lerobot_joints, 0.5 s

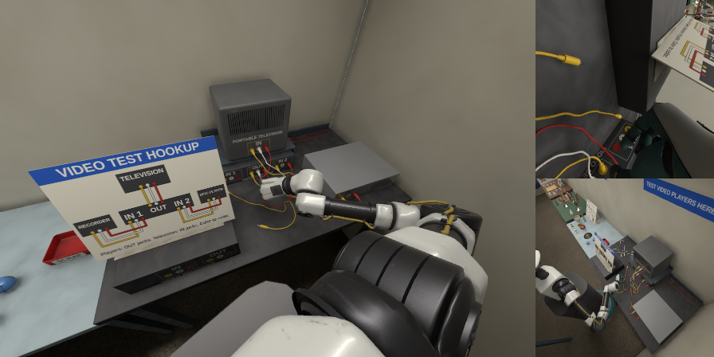R joints -28 64 129 31 -33 -48, 422 -349 124, 70 -36 -61, 30 93 -21, 11, tips 15 28 124, 15 65 125, 6 44 74, -10 40 66, -21 39 60. Torso joints 367. Base. Head -38 45. Camera 65 -55 669, 54 -43 -73, -62 -79 1
{"j1.pos": -27.9, "j2.pos": 63.8, "j3.pos": 129.0, "j4.pos": 30.6, "j5.pos": -32.9, "j6.pos": -47.5, "grip.pos": 12, "thumb_x.pos": 14.5, "thumb_y.pos": 28.1, "thumb_z.pos": 123.9, "index_x.pos": 15.1, "index_y.pos": 65.4, "index_z.pos": 125.0, "middle_x.pos": 6.2, "middle_y.pos": 43.8, "middle_z.pos": 74.1, "ring_x.pos": -9.8, "ring_y.pos": 40.0, "ring_z.pos": 65.8, "little_x.pos": -21.3, "little_y.pos": 38.9, "little_z.pos": 59.7, "t1.pos": 367.0, "forward.pos": 0.0, "left.pos": 0.0, "turn_left.pos": 0.0, "pan.pos": -38.2, "tilt.pos": 45.2}

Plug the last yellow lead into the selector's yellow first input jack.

{"j1.pos": -17.5, "j2.pos": 63.3, "j3.pos": 125.0, "j4.pos": 62.3, "j5.pos": -45.1, "j6.pos": -70.2, "grip.pos": 12, "thumb_x.pos": 14.5, "thumb_y.pos": 28.1, "thumb_z.pos": 123.8, "index_x.pos": 14.9, "index_y.pos": 65.8, "index_z.pos": 125.0, "middle_x.pos": 6.1, "middle_y.pos": 43.6, "middle_z.pos": 73.8, "ring_x.pos": -9.9, "ring_y.pos": 39.9, "ring_z.pos": 65.8, "little_x.pos": -20.8, "little_y.pos": 39.0, "little_z.pos": 59.1, "t1.pos": 366.9, "forward.pos": 0.0, "left.pos": 0.1, "turn_left.pos": 0.0, "pan.pos": -38.2, "tilt.pos": 45.3}
